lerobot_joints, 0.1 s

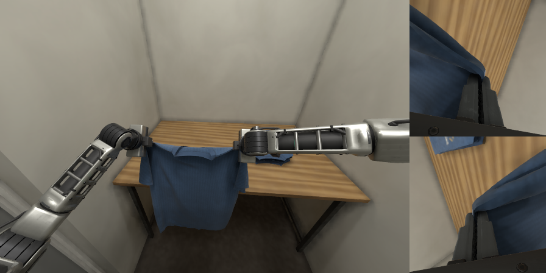R joints 98 30 -113 99 40 -61 1, 597 -109 258, 76 0 -64, -64 0 -76, 2. L joints 35 35 -22 103 25 -75 -64, 597 273 261, 77 0 -64, 64 0 77, 2. Torso joints 483. Base. Head 4 32. Camera 129 6 599, 85 6 -53, 7 -100 0
{"right_j1.pos": 98.0, "right_j2.pos": 29.6, "right_j3.pos": -112.7, "right_j4.pos": 99.2, "right_j5.pos": 40.0, "right_j6.pos": -60.6, "right_j7.pos": 1.5, "right_grip.pos": 2, "left_j1.pos": 34.8, "left_j2.pos": 34.7, "left_j3.pos": -22.0, "left_j4.pos": 102.8, "left_j5.pos": 25.0, "left_j6.pos": -74.9, "left_j7.pos": -63.8, "left_grip.pos": 2, "t1.pos": 483.5, "forward.pos": 0.0, "left.pos": 0.0, "turn_left.pos": 0.0, "pan.pos": 4.0, "tilt.pos": 31.9}

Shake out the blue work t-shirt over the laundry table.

{"right_j1.pos": 97.9, "right_j2.pos": 29.5, "right_j3.pos": -112.7, "right_j4.pos": 98.9, "right_j5.pos": 40.3, "right_j6.pos": -60.5, "right_j7.pos": 1.2, "right_grip.pos": 0, "left_j1.pos": 35.0, "left_j2.pos": 34.6, "left_j3.pos": -22.1, "left_j4.pos": 102.5, "left_j5.pos": 24.9, "left_j6.pos": -74.9, "left_j7.pos": -63.9, "left_grip.pos": 1, "t1.pos": 483.5, "forward.pos": 43.6, "left.pos": 0.0, "turn_left.pos": 0.0, "pan.pos": 4.0, "tilt.pos": 31.9}
